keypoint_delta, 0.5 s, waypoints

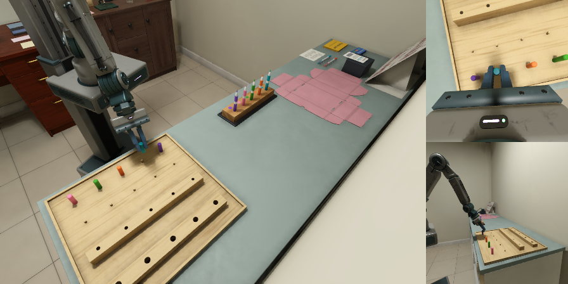R -235 571 503, 30 85 -44, -83 0 -56, 13. Camera 657, 1 73 68, 100 -2 0

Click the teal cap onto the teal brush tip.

R632433605507501518536501525
